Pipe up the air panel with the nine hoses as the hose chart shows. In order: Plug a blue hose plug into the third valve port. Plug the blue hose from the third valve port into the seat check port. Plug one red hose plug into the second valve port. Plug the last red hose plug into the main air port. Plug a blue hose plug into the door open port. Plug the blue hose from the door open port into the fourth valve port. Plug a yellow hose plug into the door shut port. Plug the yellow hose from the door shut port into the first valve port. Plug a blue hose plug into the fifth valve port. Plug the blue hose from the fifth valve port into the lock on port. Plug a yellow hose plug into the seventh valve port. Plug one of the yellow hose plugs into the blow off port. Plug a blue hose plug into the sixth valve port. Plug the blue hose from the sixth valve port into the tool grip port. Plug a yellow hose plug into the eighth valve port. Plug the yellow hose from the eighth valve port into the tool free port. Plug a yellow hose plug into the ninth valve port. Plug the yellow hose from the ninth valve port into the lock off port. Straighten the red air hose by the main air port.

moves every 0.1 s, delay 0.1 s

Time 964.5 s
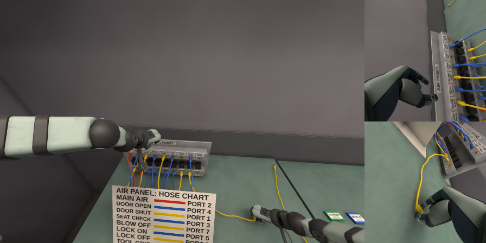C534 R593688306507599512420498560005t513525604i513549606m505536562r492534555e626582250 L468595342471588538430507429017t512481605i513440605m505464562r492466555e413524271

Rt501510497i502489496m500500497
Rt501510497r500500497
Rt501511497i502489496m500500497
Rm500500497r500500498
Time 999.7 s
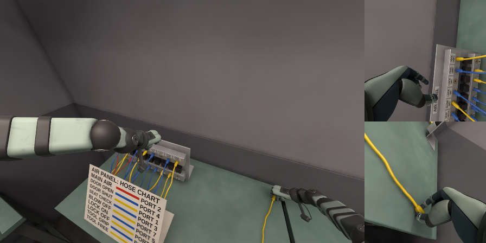C534 R632689330508599512426498567004t513526604i514547605m506538553r492535548e616598263 L468597341471588538430507429017t512481605i513440605m505464562r492466555e413525271

R499489499r500501499
R499483499
R498479499
R498473499
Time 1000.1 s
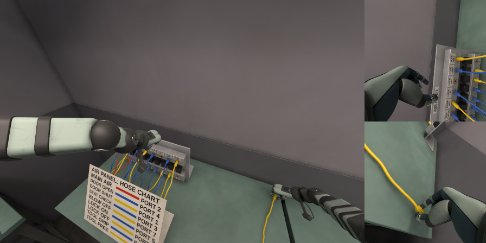C534 R632684330508599512426498567004t513526604i514547605m506538553r492536547e618595262 L468597341471588538430507429017t512481605i513440605m505464562r492466555e413525271

R499469499501499499500
R499467499504498497500
R498467499507498495500e511476480
R497467498508498495500
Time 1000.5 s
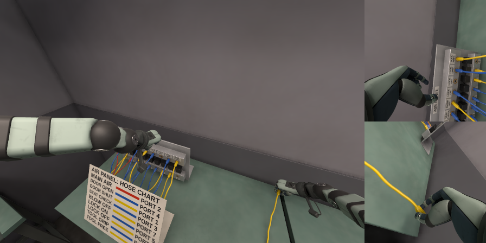C534 R632672330511598516425497566004t513526604i514547605m506538553r492536547e622583258 L468597341471588538430507429017t512481605i513440605m505464562r492466555e413525271

R497468498508497495500
R498467499508497495500
R498467500508498495500t502511497i501491497
R498467500508498495500
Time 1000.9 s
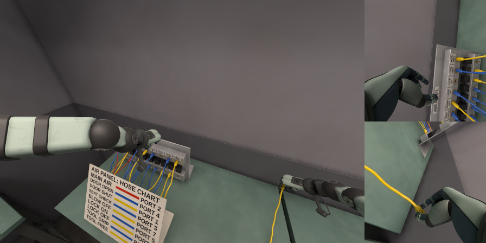C534 R632658331517594528422495563004t513526604i514547605m506538553r492536547e626574248 L468596342471588538430508429017t512481605i513440605m505464562r492466555e413524271

R498468500508498494500
R498468499508498494500
R498468500508497495500
R498468500507497495500
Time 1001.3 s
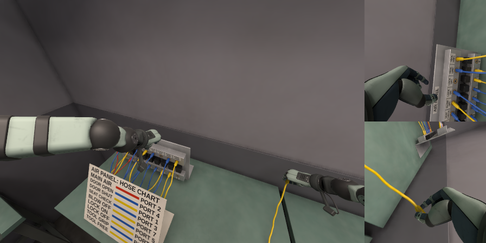C534 R632644331523589540420494560004t513526604i514548605m506538553r492536547e628572238 L468596342471588538430507429017t512481605i513440605m505464562r492466555e413525271

R498469500507498495500
R497468500508498495500
R497468500508498495500
R498468501507498495500
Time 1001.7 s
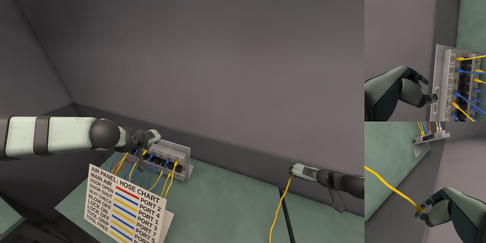C534 R631631332528582550418493556004t513526604i514548605m506538553r492536547e629574230 L468596342471588538430507429017t512481605i513440605m505464562r492466555e413525271

R499468501506498496500
R498468500505498497500
R498468500505498498500
R498467501505499498500
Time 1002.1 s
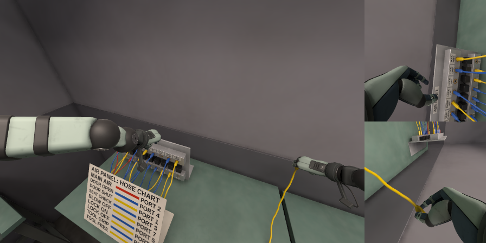C534 R631616334530575559415493553004t513526604i514548605m506538553r492536547e630577226 L468596342471588538430507429017t512481605i513440605m505464562r492466555e413525271

R498468502505499498500
R498468502505499498500
R498468502505498498500
R498468502504498498500
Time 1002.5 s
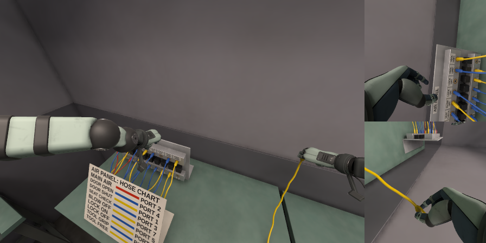C534 R631605335531570564415491551004t513526604i514548605m506538553r492536547e630576226 L468596342471588538430507429017t512481605i513440605m505464562r492466555e413525271

R498467502505499497500
R498468502505499497500
R498468502505499498500
R498468503505499498500e499490505
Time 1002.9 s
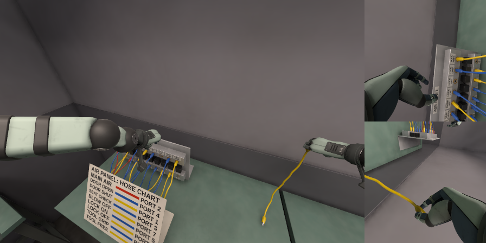C534 R631591337532564569413491549004t513526604i514548605m506538553r492536547e629573227 L468596342471588538430507429017t512481605i513440605m505464562r492466555e413525271

R498469503505498498500
R498473502504498498500
R498476502504499498500
R498482501
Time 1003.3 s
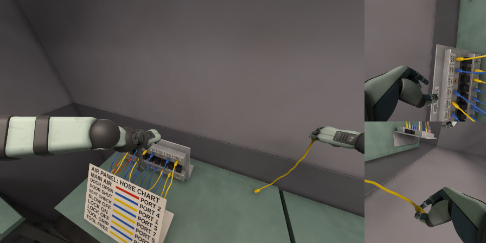C534 R631579338532559574412490546004t513526604i514548605m506538553r492536547e629569228 L468596342471588538430507429017t512481605i513440605m505464562r492466555e413525271

R498487500502500499500
hold
hold
hold
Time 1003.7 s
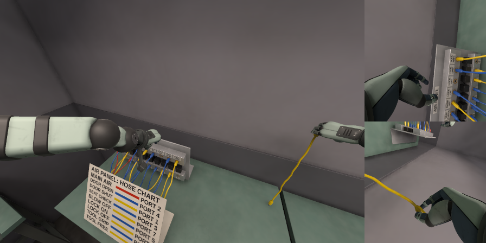C534 R630575339533557576412490546004t513526604i514548605m506538553r492536547e629567229 L468596342471588538430507429017t512481605i513440605m505464562r492466555e413524271

hold
B499504498
B498513491
B497525483
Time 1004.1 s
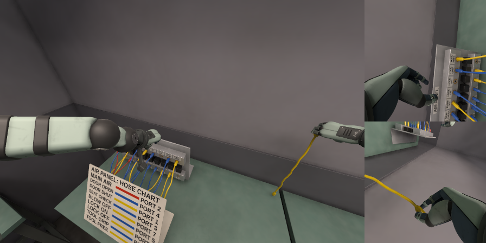C534 R630576339533557576412490546004t513526604i514548605m506538553r492536547e627567228 L468596342471588538430507429017t512481605i513440605m505464562r492466555e411525271

R494496498 B495537475
B493548468
B493557462
B493563458
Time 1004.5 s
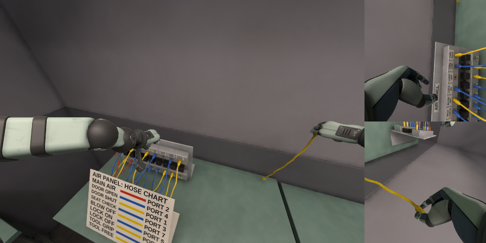C534 R629575339533557576412490546004t513526604i514548605m506538553r492536547e630567231 L467596341471588538430507429017t512481605i513440605m505464562r492466555e413525269

B492566456
B492565456
B493562457
B494557461
